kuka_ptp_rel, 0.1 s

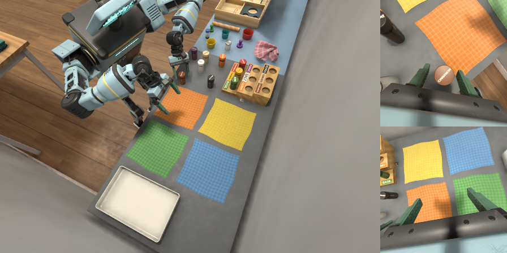R joints 135 32 -79 94 80 -87 47, 617 -122 223, 48 13 -87, 26 -97 0, 110. L joints -30 136 63 133 74 -55 60, 458 120 72, 39 -27 -88, -57 -82 0, 65. Torso joints 327. Base. Camera 1007 -425 927, -31 32 -89, 78 63 -4

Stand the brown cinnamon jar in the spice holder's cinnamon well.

L: PTP_REL {A1 -0.38, A2 0.15, A3 -0.34, A4 0.02, A5 -0.82, A6 0.21, A7 0.46}
